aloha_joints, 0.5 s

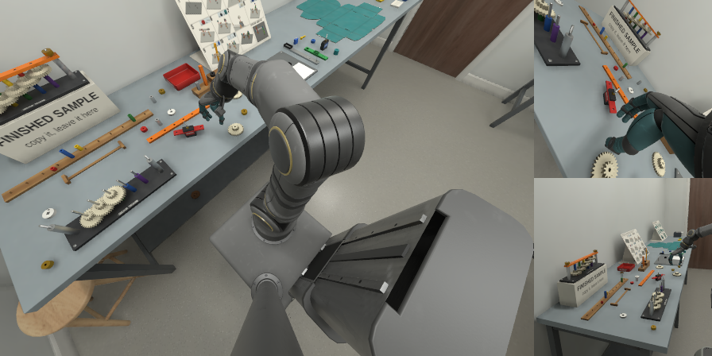R joints -4 -12 -28 124 28 42 -58, 410 -83 107, 0 1 -100, 96 29 0, 37, tips 13 15 104, 20 64 105, 5 64 105. Torso joints 420. Base. Camera -18 113 551, 31 -32 -90, -72 -69 0
[-0.077, -0.216, -0.491, 2.157, 0.481, 0.736, -1.012, 0.46, 0.013, 0.015, 0.104, 0.020, 0.064, 0.105, 0.005, 0.064, 0.105, 0.420, 0.000, 0.000, 0.000]

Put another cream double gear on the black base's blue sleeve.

[-0.042, 0.025, -0.718, 2.138, 0.829, 0.799, -1.560, 0.46, 0.013, 0.015, 0.104, 0.021, 0.064, 0.105, 0.006, 0.065, 0.105, 0.420, 0.000, 0.000, 0.000]
